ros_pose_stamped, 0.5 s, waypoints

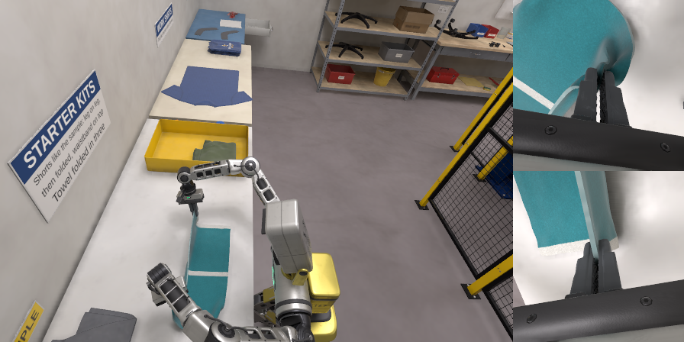R 447 -339 920, -22 27 -94, 97 0 -23, 3. L 458 69 922, -19 0 -98, 91 38 -17, 6. Base. Camera 295 496 2010, -9 -72 -68, -99 3 11
right_pose: {position: {x: 0.4473, y: -0.3388, z: 0.9197}, orientation: {x: -0.709, y: -0.683, z: -0.016, w: 0.177}}
right_gripper: {position: 0.0032}
left_pose: {position: {x: 0.4584, y: 0.0693, z: 0.9225}, orientation: {x: -0.553, y: -0.828, z: 0.052, w: 0.079}}
left_gripper: {position: 0.0058}
base: {forward: 0.0000, left: 0.0000, turn_left: 0.000}

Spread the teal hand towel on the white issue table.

right_pose: {position: {x: 0.4827, y: -0.3403, z: 0.8803}, orientation: {x: -0.708, y: -0.687, z: -0.033, w: 0.161}}
right_gripper: {position: 0.0000}
left_pose: {position: {x: 0.4935, y: 0.0698, z: 0.8862}, orientation: {x: -0.519, y: -0.852, z: 0.036, w: 0.062}}
left_gripper: {position: 0.0072}
base: {forward: -0.0002, left: 0.0000, turn_left: 0.001}
